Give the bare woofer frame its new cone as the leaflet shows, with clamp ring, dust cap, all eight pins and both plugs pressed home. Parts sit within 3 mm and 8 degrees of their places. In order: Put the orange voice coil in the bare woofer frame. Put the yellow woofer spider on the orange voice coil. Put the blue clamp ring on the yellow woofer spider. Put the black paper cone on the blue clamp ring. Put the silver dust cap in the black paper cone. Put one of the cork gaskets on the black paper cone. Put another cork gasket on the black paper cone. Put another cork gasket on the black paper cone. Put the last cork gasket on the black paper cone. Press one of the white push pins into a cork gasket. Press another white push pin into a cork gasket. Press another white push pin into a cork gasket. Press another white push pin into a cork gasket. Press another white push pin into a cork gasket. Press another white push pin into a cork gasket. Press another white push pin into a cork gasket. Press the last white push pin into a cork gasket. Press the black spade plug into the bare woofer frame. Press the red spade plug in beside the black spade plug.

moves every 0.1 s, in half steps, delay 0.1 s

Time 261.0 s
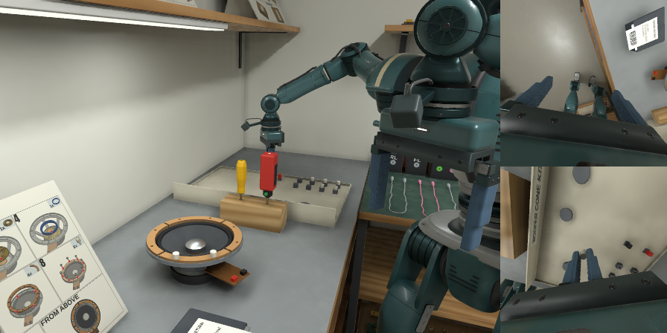C518 R520601566502600495480505598013e584510557 L553550352500600500445500583110e618512318

R415484445500498502500
R415486443
R418488438
R422490432
R428492426
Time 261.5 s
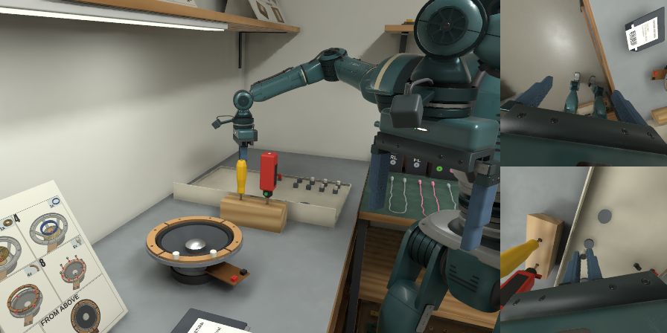C518 R497597550502600495479505598013e566515554 L553550352500600500445500583110e618512318

R433494420500498500500
R441496415500488502500
R447496409500478502500
R451496407500470502500
R455498406500468502500
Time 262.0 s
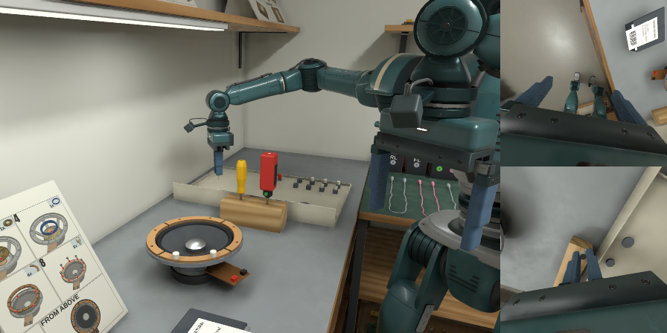C518 R479595527501600495471505595013e550523548 L553550352500600500445500583110e618512318

R459496404500468502500
R463494402500468502500e445520455
R465498404500470502500
R465502404498474502500
R465502402498484500500
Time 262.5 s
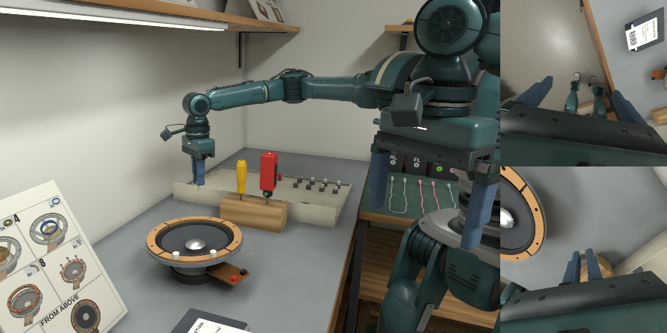C518 R468594500501600496443504582013e535530536 L553550352500600500445500583110e618511318

R469498402e450514435
R471498403
R473500405
R473502403
R469500402
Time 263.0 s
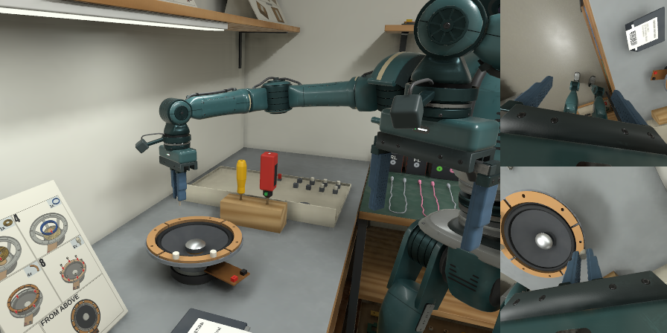C518 R460595474502600496438505578013e522535517 L553550352500600500445500583110e618511318

R469502402500498502500
R473504403
R477506409
R482510419
R487518447
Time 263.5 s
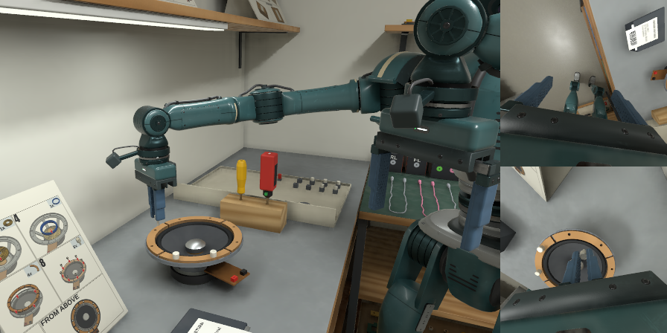C518 R452595447502600496437505578013e514537491 L553550352500600500445500583110e618511318

R492524472500498500500
R498522492
R500514498
R500506500
hold
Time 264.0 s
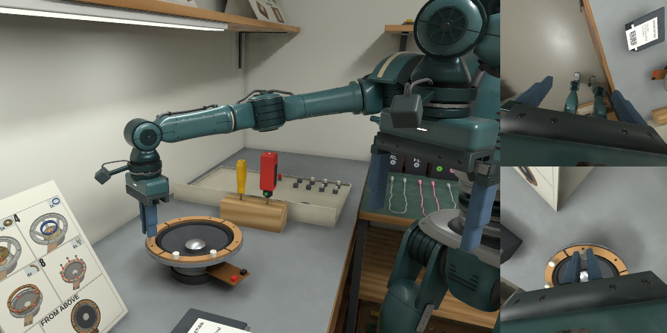C518 R450600439502600496436505577013e513539481 L553550352500600500445500583110e618511318

hold
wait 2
R502502500
R506504500502500500500
R506506500
R504506500
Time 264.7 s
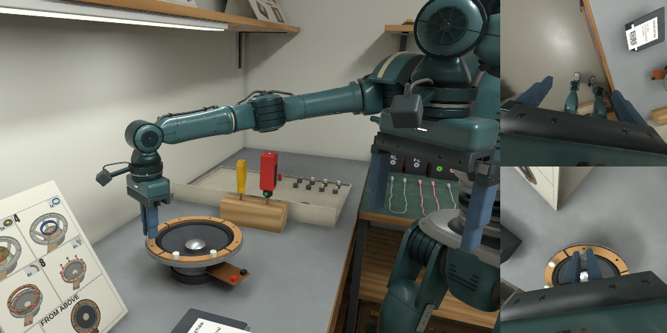C518 R451601439502600496436504577013e513539481 L553550352500600500445500583110e618511318

R502504500
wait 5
R500502500
hold
R500504500
R500506500
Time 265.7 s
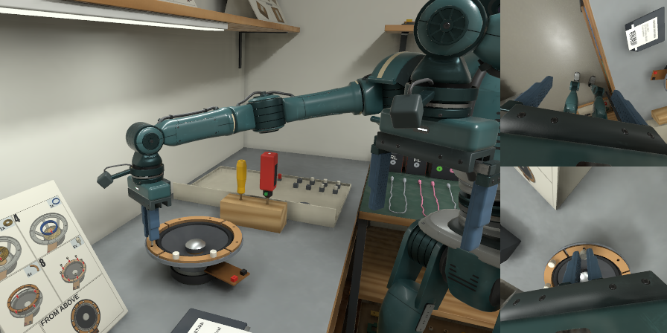C518 R451602439502600496436504577013e514540481 L553550352500600500445500583110e618511318

R500506500
R500504500
R500506500
R500504500
R500506500
